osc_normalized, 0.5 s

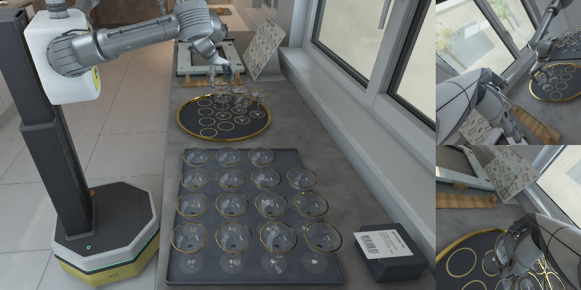R 654 14 127, 0 0 -100, 91 41 0, 74, tips 11 5 134, 25 92 136, 6 98 135, -11 96 131. L 517 348 384, 23 -21 -95, -71 63 -31, 104, tips 9 10 133, 25 -112 135, 6 -113 135, -11 -113 131. Base. Camera 227 -1237 704, 26 77 -58, 95 -32 0

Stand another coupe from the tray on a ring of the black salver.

[0.005, -0.033, -0.068, 0.007, -0.002, 0.009, -0.15, 0.000, 0.000, 0.000, 0.000, 0.000, 0.000, 0.000, 0.000, 0.000, 0.000, 0.000, 0.000, 0.000, 0.000, 0.000, 0.000, 0.000, 0.000, -1.00, 0.000, 0.000, 0.000, 0.000, 0.000, 0.000, 0.000, 0.000, 0.000, 0.000, 0.000, 0.000, 0.000, 0.000, 0.000]
